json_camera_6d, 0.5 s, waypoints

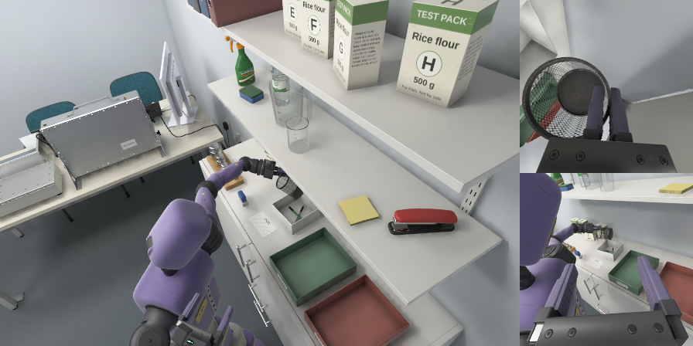R -100 279 649, 38 -62 68, 92 21 -33, 68. L 112 2 1300, 97 23 -5, 18 -88 -43, 7. Camera 1105, -13 -72 -69
{"right": {"position": [-0.100, 0.279, 0.649], "rotation": [-0.060, -0.755, -0.653, 0.922, 0.210, -0.326], "gripper": 0.068}, "left": {"position": [0.112, 0.002, 1.300], "rotation": [0.141, -0.414, 0.899, 0.183, -0.882, -0.435], "gripper": 0.007}}

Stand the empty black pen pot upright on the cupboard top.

{"right": {"position": [-0.100, 0.279, 0.649], "rotation": [-0.060, -0.755, -0.653, 0.922, 0.209, -0.327], "gripper": 0.068}, "left": {"position": [0.063, -0.031, 1.331], "rotation": [0.165, -0.761, 0.628, 0.465, -0.501, -0.730], "gripper": 0.000}}
